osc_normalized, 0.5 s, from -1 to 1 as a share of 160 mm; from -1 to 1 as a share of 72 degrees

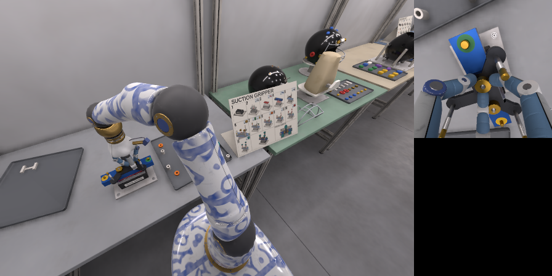R 478 200 119, 0 0 -100, -64 77 0, 22, tips 0 -19 146, 17 9 147, -16 9 147. Base. Head -30 47. Camera 9 111 657, 59 -34 -73, -50 -87 0

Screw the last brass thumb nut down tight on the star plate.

[0.002, 0.001, -0.001, 0.000, -0.001, -0.352, 1.00, 0.000, 0.025, -0.003, -0.029, -0.017, -0.008, 0.027, -0.016, -0.010, 0.000, 0.000, 0.000, 0.000, 0.000]
